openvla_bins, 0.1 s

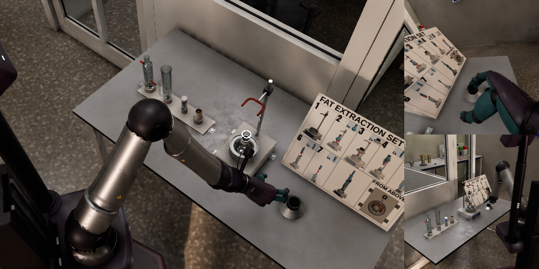R 234 161 1346, 47 -6 88, 73 58 -35, 68, tips 15 5 124, 23 88 126, 7 88 125, -10 40 66, -21 39 60. Camera 1313, 3 -56 -83

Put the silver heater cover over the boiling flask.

137 139 129 121 123 132 184 128 128 128 128 128 128 128 128 128 128 128 128 128 128 128
